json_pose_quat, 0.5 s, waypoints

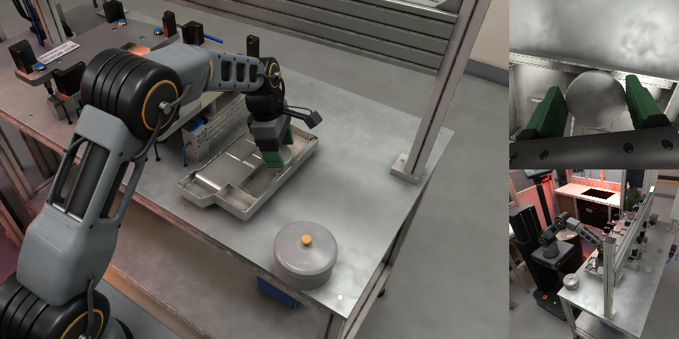R 600 -21 87, 7 -27 -96, -96 -29 2, 69. Camera 0 -375 750, 57 40 -72, 57 -82 0
{"arm": {"position": [0.600, -0.021, 0.087], "rotation": [0.090, 0.797, -0.587, 0.107], "gripper": 0.069}}

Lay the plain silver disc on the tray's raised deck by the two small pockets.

{"arm": {"position": [0.530, 0.058, 0.080], "rotation": [0.099, 0.728, -0.671, 0.096], "gripper": 0.059}}
